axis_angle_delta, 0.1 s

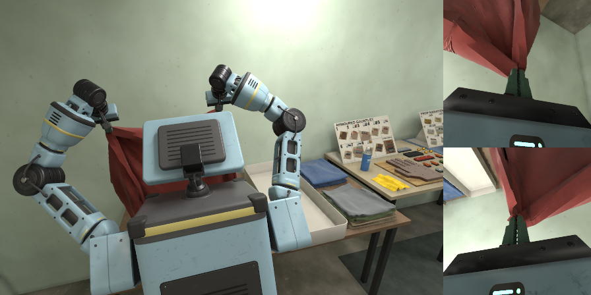R 482 -151 668, 64 0 -77, 0 100 0, 4. L 430 316 671, 63 13 -77, -20 98 0, 3. Base. Camera -474 -6 906, 91 -13 -40, -19 -98 -9

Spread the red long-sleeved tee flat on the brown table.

right position: 0.0 0.0 0.0; rotation: 0.17 -0.86 -0.48 0.1; gripper: 0.4
left position: 0.0 0.0 0.0; rotation: 0.34 -0.68 0.64 0.1; gripper: 0.1
base: 0.0 0.0 0.0
